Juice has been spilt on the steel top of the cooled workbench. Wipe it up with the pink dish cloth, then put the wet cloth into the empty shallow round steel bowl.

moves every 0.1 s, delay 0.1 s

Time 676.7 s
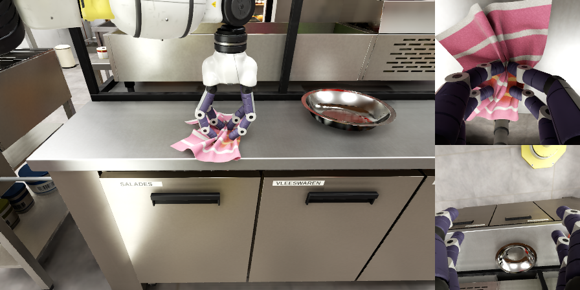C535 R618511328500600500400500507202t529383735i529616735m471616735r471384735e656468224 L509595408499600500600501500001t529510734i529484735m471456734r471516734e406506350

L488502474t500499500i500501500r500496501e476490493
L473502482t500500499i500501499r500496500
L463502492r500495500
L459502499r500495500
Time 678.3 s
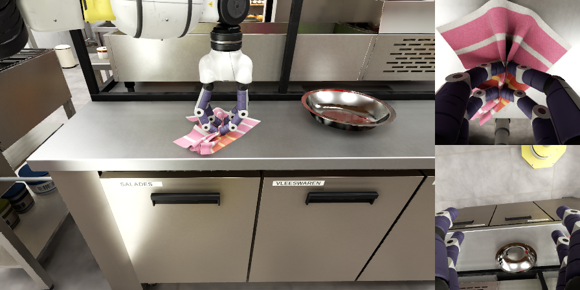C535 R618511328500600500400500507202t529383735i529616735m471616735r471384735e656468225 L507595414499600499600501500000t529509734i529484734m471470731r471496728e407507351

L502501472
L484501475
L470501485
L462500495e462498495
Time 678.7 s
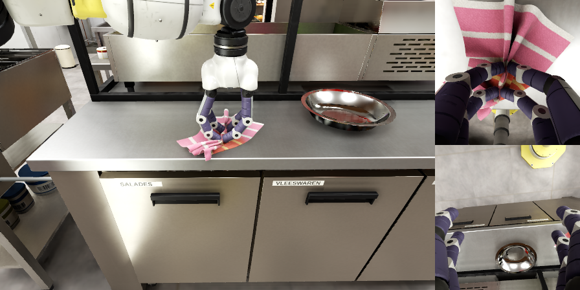C535 R618512328500600500400500507202t529383735i529616735m471616735r471384735e657468224 L506595404499600502600501500000t529509734i529484734m471470731r471496728e404504349

L459500500e464500495
L460500502e467502495
L467501508e476504497
L478501515
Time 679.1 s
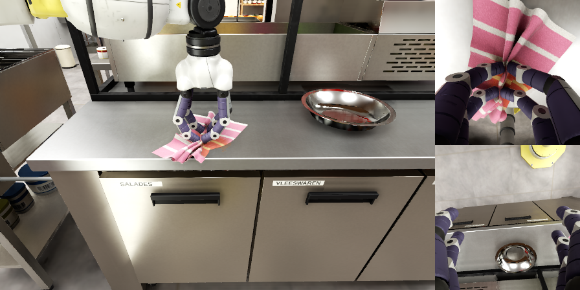C535 R618511328500600500400500507202t529383735i529616735m471616735r471384735e657468224 L490595404501600501600499500000t529509734i529484734m471470731r471496728e388503346

L497501519
L515501517
L531501510
L538501503
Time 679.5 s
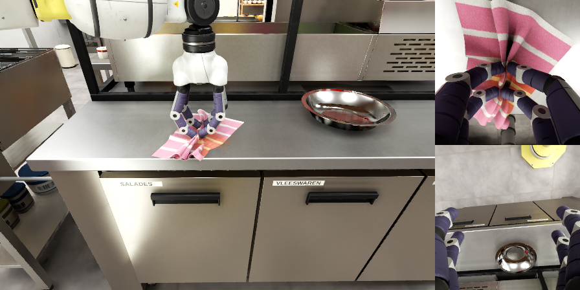C535 R618511328500600500400500507202t529383735i529616735m471616735r471384735e657468224 L490595410501600500600499500000t529509734i529484734m471470731r471496728e388506348

L543501501e541499505
L542501500e540498503
L543499500e539499502
L542495500502501499500e535499500
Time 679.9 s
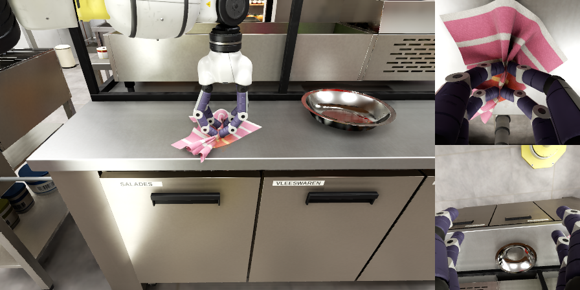C535 R618512328500600500400500507202t529383735i529616735m471616735r471384735e657468225 L507595411499600499600501500000t529509734i529484734m471470731r471496728e404506350

L540483502505504498500
L536469503508507497500
L531456504510509495500
L527450505512510494500
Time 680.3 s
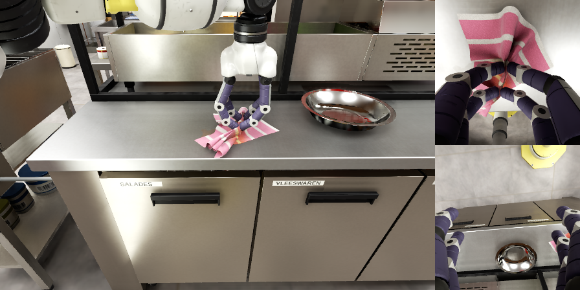C535 R618512328500600500400500507202t529383735i529616735m471616735r471384735e657468224 L523586412502600506600498493000t529509734i529484734m471470731r471496728e418504349

L524450506512511494500
L523451505511511495500e501480487
L522454505511510495500e502481487
L520458505510509495500e501484489
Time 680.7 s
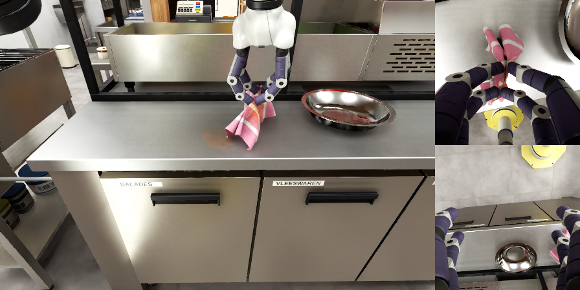C535 R618512328500600500400500507202t529383735i529616735m471616735r471384735e657468224 L534565415511597520597494477000t529509734i529484734m471470731r471496728e420497344

L514471504507506497500
L509481504505504497500
L504493501
hold
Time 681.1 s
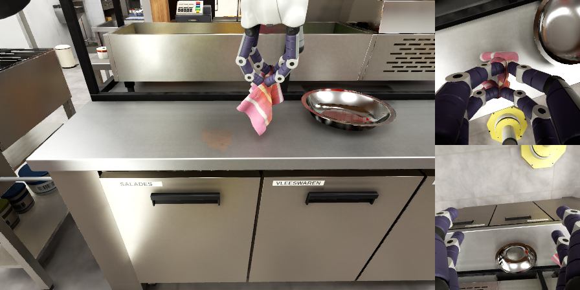C535 R618512328500600500400500507202t529383735i529616735m471616735r471384735e657468224 L539553417517595528595493468000t529509734i529484734m471470731r471496728e421492341

L500500500
hold
hold
hold
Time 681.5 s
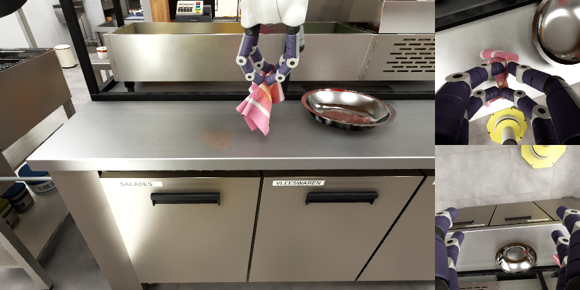C535 R618511328500600500400500507202t529383735i529616735m471616735r471384735e657468224 L540553417517594528594492468000t529509734i529484734m471470731r471496728e421491341

hold
hold
L501500500
L506499502501501500500
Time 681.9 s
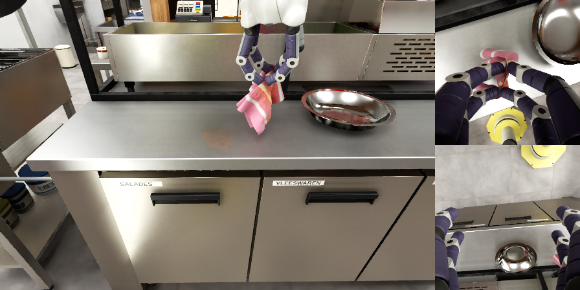C535 R618511328500600500400500507202t529383735i529616735m471616735r471384735e657468224 L540553417518594528594492468000t529509734i529484734m471470731r471496728e421491341

L514498503503503499500
L526497505505505498500
L536497507507507498500
L544496510508508497500
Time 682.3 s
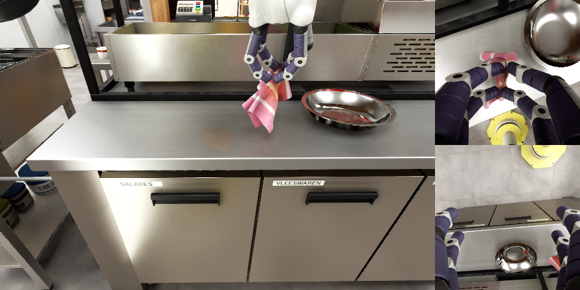C535 R618511328500600500400500507202t529383735i529616735m471616735r471384735e657468224 L548552419521593532592492463000t530509734i529484734m471470731r471496728e424492341

L548495511510509496500
L549494511511509495500
L550493511511509495500e525505497
L552494512511509495500e526507497
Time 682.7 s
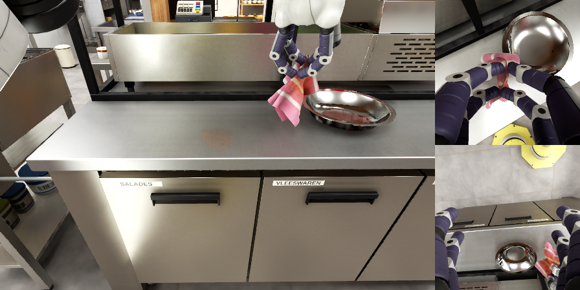C535 R618511328500600500400500507202t529383735i529616735m471616735r471384735e657468225 L568550424529587539586493450000t530509734i529485734m471470731r471496728e437495341

L550495512511509495500e525509498
L549495512511510494500e523511500
L549496512511510494500e523513500
L547503512511509494500e521514501
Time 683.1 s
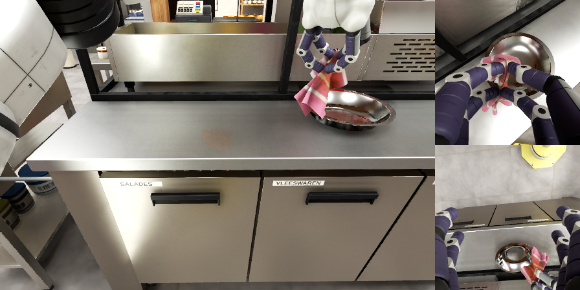C535 R618511328500600500400500507202t529383735i529616735m471616735r471384735e657468225 L589547429540580545578496438000t530509734i529485734m471470731r471496728e450500340

L542512510510507495500
L532523508508506495500
L523530506506504496500
L511535504504502497500
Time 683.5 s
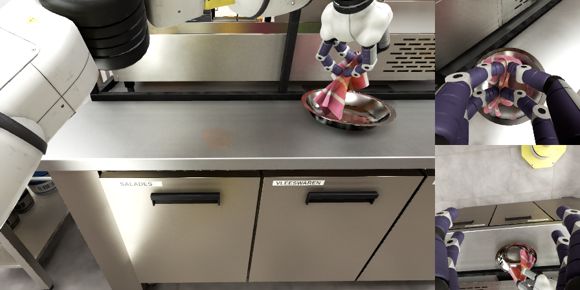C535 R618511328500600500400500507202t529383735i529616735m471616735r471384735e657468225 L606553433548573549572500430000t530509734i529485734m471470731r471496728e460508340

L505534501
L500534500
L500534500
L499534501
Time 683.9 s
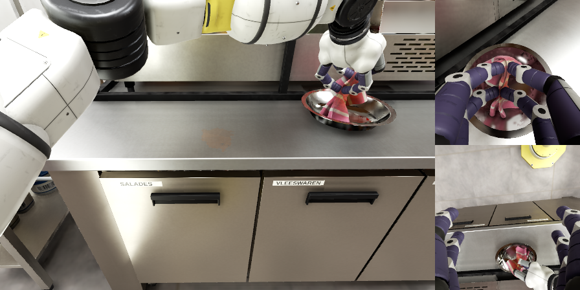C535 R618511328500600500400500507202t529383735i529616735m471616735r471384735e657468224 L608568433550571550571500430000t530509734i529485734m471470731r471496728e459512343

L499532500
L499526500500501500500
L500519500
L500510499
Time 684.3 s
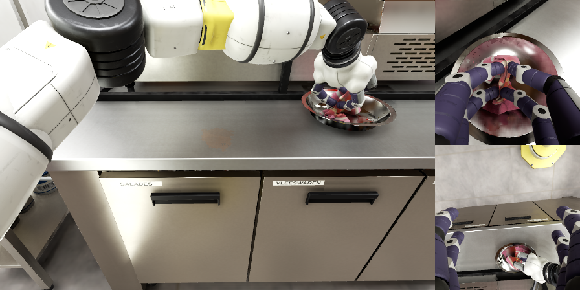C535 R618511328500600500400500507202t529383735i529616735m471616735r471384735e657468224 L608580434550570550571500429000t530509734i529485734m471470731r471496728e457516346

hold
hold
hold
hold
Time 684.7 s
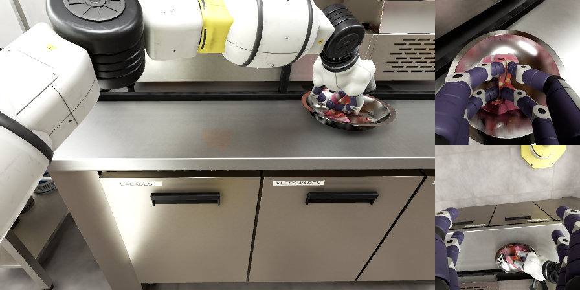C535 R618511328500600500400500507202t529383735i529616735m471616735r471384735e657468224 L608581433550570550571500429000t530509734i529485734m471470731r471496728e457517346

hold
hold
hold
L500499500t500474487i500539480m500526491r500477487
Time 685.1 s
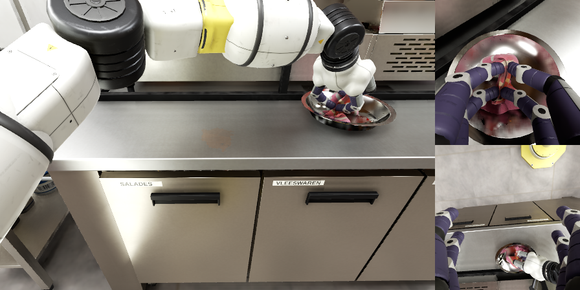C535 R618511328500600500400500507202t529383735i529616735m471616735r471384735e657468224 L608581433550571550571500429000t530509734i529485734m471470731r471496728e457517346

Lt500499496i500513492m500508498r500504499
L500498500t500528501i500472501m500479503r500543507
L500497500t500549501i500455501m500462503r500567506
L499493499t500547503i500448503m500461504r500558506e500493497
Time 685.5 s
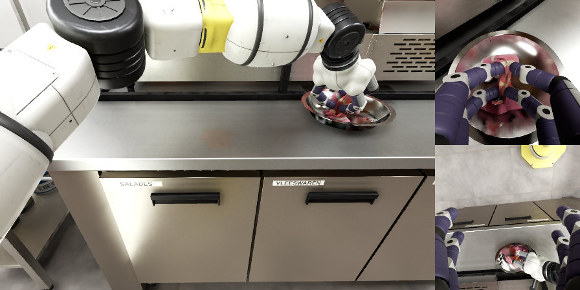C535 R618511328500600500400500507202t529383735i529616735m471616735r471384735e657468224 L608581433550571550571500429024t530525734i529475733m471463732r471518733e457517346

L498486498t500532500i500467500m500478501r500537500
L496476496t500514499r500515499
L494468494i500495499
L491462490i500499500
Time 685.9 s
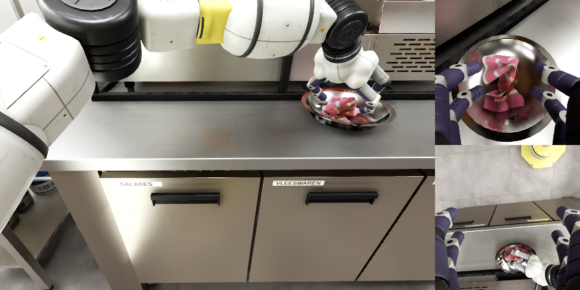C535 R618512328500600500400500507202t529383735i529616735m471616735r471384735e657468224 L607574432550570550571500429109t530567735i529433735m471433735r471567735e456514345

L488462485
L484463480
L482465474
L479470469
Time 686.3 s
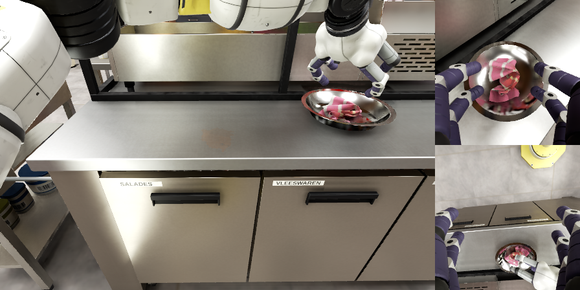C535 R618512328500600500400500507202t529383735i529616735m471616735r471384735e657468224 L601558425550570551571500429111t530568734i529432735m471432735r471568735e449504342

L477475466e471471490
L477479468e473473489
L480482471
L486487478
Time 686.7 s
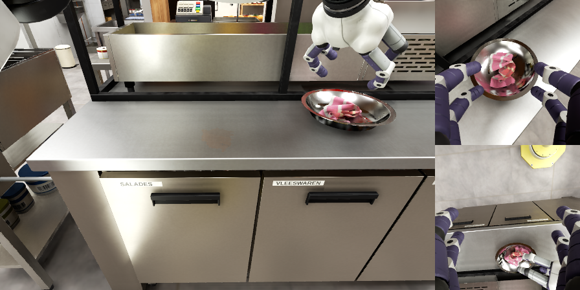C535 R618512328500600500400500507202t529383735i529616735m471616735r471384735e657468224 L592547412551569551571501429111t530568734i529432735m471432735r471568735e437492338

L491492487
L496498494
hold
L500501500
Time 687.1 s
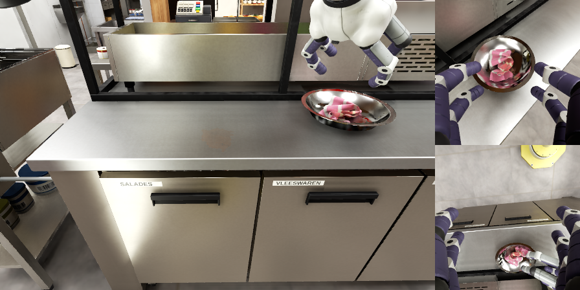C535 R618512328500600500400500507202t529383735i529616735m471616735r471384735e657468224 L588544406550570551571500429111t530568734i529432735m471432735r471568735e431487336

hold
hold
hold
hold
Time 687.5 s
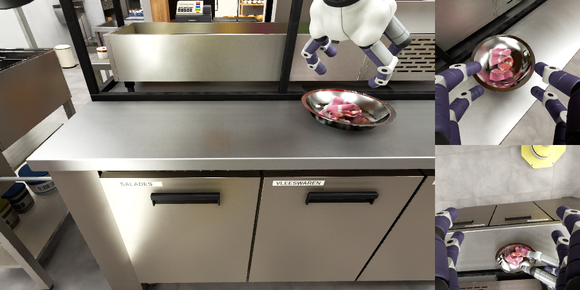C535 R618512328500600500400500507202t529383735i529616735m471616735r471384735e657468224 L588544406550571550571500429111t530568734i529432735m471432735r471568735e432488336

hold
hold
hold
hold
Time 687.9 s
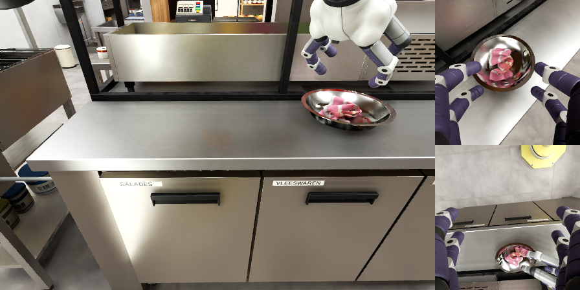C535 R618512328500600500400500507202t529383735i529616735m471616735r471384735e657468224 L588544406550571550571500429111t530568734i529432735m471432735r471568735e432488336

hold
hold
hold
hold
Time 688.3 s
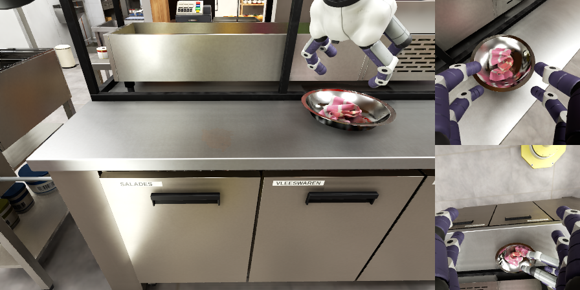C535 R618512328500600500400500507202t529383735i529616735m471616735r471384735e657468224 L588544406550571550571500429111t530568734i529432735m471432735r471568735e432488336

hold
hold
hold
hold
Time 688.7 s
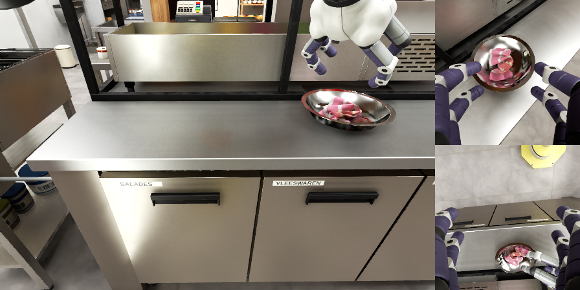C535 R618512328500600500400500507202t529383735i529616735m471616735r471384735e657468224 L588544406550571550571500429111t530568734i529432735m471432735r471568735e432488336

done
